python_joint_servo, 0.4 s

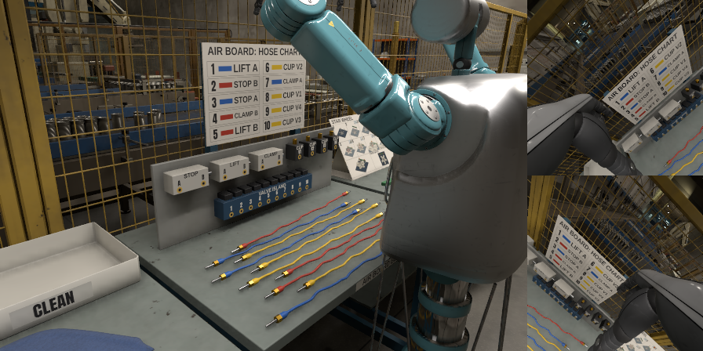R joints 149 13 -75 58 95 -115 48, 397 -102 685, 0 0 -100, 100 0 0, 72, tips 15 -12 123, 16 105 124, 6 44 74. L joints 144 34 -74 73 93 -115 41, 412 231 652, 0 0 -100, -100 0 0, 72, tips 15 12 123, 16 -105 124, 6 -44 74. Torso joints 380. Base. Camera -265 934 541, 68 -67 -30, -70 -71 0
right.servo_j([2.605, 0.235, -1.312, 1.005, 1.665, -2.009, 0.832])
right.gripper.move(0.072)
right.move_thumb(0.015, -0.012, 0.123)
right.move_index(0.016, 0.105, 0.124)
right.move_middle(0.006, 0.044, 0.074)
left.servo_j([2.509, 0.598, -1.287, 1.267, 1.630, -2.010, 0.708])
left.gripper.move(0.072)
left.move_thumb(0.015, 0.012, 0.123)
left.move_index(0.016, -0.105, 0.124)
left.move_middle(0.006, -0.044, 0.074)
torso.move(0.380)
base.move(0.000, 0.000, 0.000)

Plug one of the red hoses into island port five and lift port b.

right.servo_j([2.597, 0.285, -1.347, 1.089, 1.701, -1.977, 0.865])
right.gripper.move(0.070)
right.move_thumb(0.015, -0.010, 0.124)
right.move_index(0.016, 0.103, 0.125)
left.servo_j([2.500, 0.634, -1.310, 1.327, 1.650, -1.983, 0.732])
left.gripper.move(0.070)
left.move_thumb(0.015, 0.010, 0.124)
left.move_index(0.016, -0.103, 0.125)
